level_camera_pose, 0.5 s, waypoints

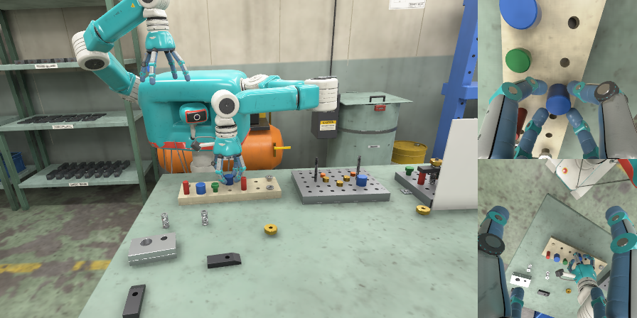R -224 73 875, 0 100 0, 98 0 -22, 126, tips 0 -73 123, 72 0 123, 0 72 123, -72 0 123. L -43 349 756, 0 100 0, -86 0 50, 35, tips 0 24 123, 24 0 123, 0 -24 123, -24 0 123. Base. Camera 395, -1 36 93, 100 4 0
R444518469500600500598500478126t500500500i500500500m500500500r500500500 L489587439500600500414500550035t500500500i500500500m500500500r500500500 B500500500

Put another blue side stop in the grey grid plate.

L489587439500600500414500550008t500492500i491500500m500510500r509500501
